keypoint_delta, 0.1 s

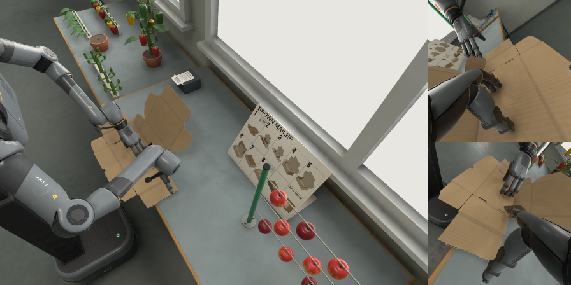R -187 1034 565, 12 97 -21, -44 24 87, 96, tips 17 -13 122, 34 146 92, 6 153 102, -22 144 96. L -374 1077 757, 1 100 -1, -77 1 64, 78, tips 17 3 123, 28 -93 125, 6 -92 124, -17 -93 121. Base. Camera 1895, 1 80 60, 100 -2 0

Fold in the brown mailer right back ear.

R468493512496501499499500501t500500500i500501498m500500499r500500500 L497512503511500489488500508t500491501i500500500m500496501r500499500 B500500500
